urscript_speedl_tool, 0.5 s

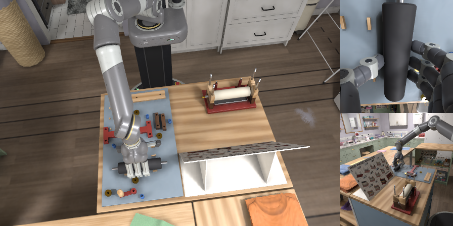R -168 1009 401, 1 100 -9, 12 -9 -99, 41, tips 0 -33 175, 30 31 178, 0 31 178, -30 31 177. Base. Camera 1055, -3 84 54, 100 4 0

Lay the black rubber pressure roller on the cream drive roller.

speedl(in_tool([0.104, -0.056, -0.131, 0.00, 0.00, 0.00]), a=5)
rq_move(211)
set_thumb([0.000, 0.000, 0.000])
set_index([0.000, 0.000, 0.000])
set_middle([0.000, 0.000, 0.000])
set_ring([0.000, 0.000, 0.000])
set_base([0.000, 0.000, 0.000])
